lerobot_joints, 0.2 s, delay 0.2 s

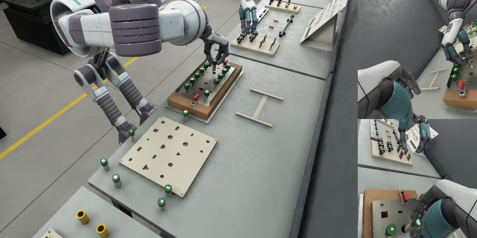R joints 141 17 -105 128 62 -54 71, 494 205 970, 2 1 -100, 59 81 2, 14, tips 22 40 153, 34 74 155, 9 74 154. L joints 147 111 -107 119 -54 53 133, 523 485 1028, 29 -29 -91, -64 65 -41, 50, tips 21 -23 154, 30 -93 154, 6 -93 154. Torso joints 373. Base. Camera 925 -699 1567, -41 57 -71, 82 58 0
{"right_j1.pos": 141.2, "right_j2.pos": 16.9, "right_j3.pos": -105.0, "right_j4.pos": 127.8, "right_j5.pos": 61.5, "right_j6.pos": -53.5, "right_j7.pos": 71.4, "right_grip.pos": 11, "right_thumb_x.pos": 21.7, "right_thumb_y.pos": 39.7, "right_thumb_z.pos": 152.7, "right_index_x.pos": 34.3, "right_index_y.pos": 74.1, "right_index_z.pos": 154.5, "right_middle_x.pos": 9.3, "right_middle_y.pos": 73.5, "right_middle_z.pos": 153.7, "left_j1.pos": 147.0, "left_j2.pos": 110.7, "left_j3.pos": -106.8, "left_j4.pos": 118.8, "left_j5.pos": -53.7, "left_j6.pos": 52.5, "left_j7.pos": 132.7, "left_grip.pos": 42, "left_thumb_x.pos": 20.6, "left_thumb_y.pos": -23.2, "left_thumb_z.pos": 153.5, "left_index_x.pos": 30.1, "left_index_y.pos": -93.2, "left_index_z.pos": 154.4, "left_middle_x.pos": 6.1, "left_middle_y.pos": -93.4, "left_middle_z.pos": 154.2, "t1.pos": 373.2, "forward.pos": 0.0, "left.pos": 0.0, "turn_left.pos": 0.0}

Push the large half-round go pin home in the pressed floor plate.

{"right_j1.pos": 139.6, "right_j2.pos": 16.1, "right_j3.pos": -105.3, "right_j4.pos": 126.9, "right_j5.pos": 59.9, "right_j6.pos": -52.4, "right_j7.pos": 70.6, "right_grip.pos": 0, "right_thumb_x.pos": 23.4, "right_thumb_y.pos": 55.0, "right_thumb_z.pos": 148.3, "right_index_x.pos": 32.7, "right_index_y.pos": 65.7, "right_index_z.pos": 151.9, "right_middle_x.pos": 8.7, "right_middle_y.pos": 67.1, "right_middle_z.pos": 151.1, "left_j1.pos": 147.0, "left_j2.pos": 110.7, "left_j3.pos": -106.8, "left_j4.pos": 118.9, "left_j5.pos": -53.7, "left_j6.pos": 52.5, "left_j7.pos": 132.7, "left_grip.pos": 42, "left_thumb_x.pos": 20.8, "left_thumb_y.pos": -23.1, "left_thumb_z.pos": 153.5, "left_index_x.pos": 30.1, "left_index_y.pos": -93.3, "left_index_z.pos": 154.3, "left_middle_x.pos": 6.1, "left_middle_y.pos": -93.5, "left_middle_z.pos": 154.1, "t1.pos": 373.3, "forward.pos": 0.0, "left.pos": 0.1, "turn_left.pos": 0.0}
